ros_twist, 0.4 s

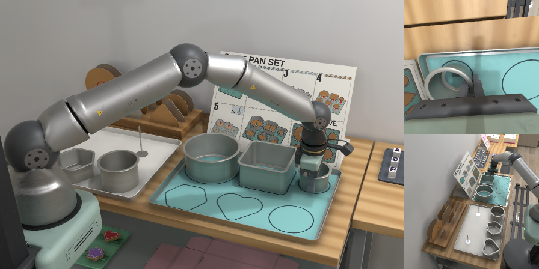R 481 -527 863, 6 0 -100, -100 0 -6, 8. Base. Camera -776 -733 1736, 81 33 -49, 36 -93 -3

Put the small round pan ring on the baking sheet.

twist: {linear: {x: 0.000, y: 0.000, z: 0.001}, angular: {x: 0.00, y: 0.00, z: 0.00}}
gripper: {position: 0.030}
cmd_vel: {linear: {x: 0.000, y: 0.000}, angular: {z: 0.000}}
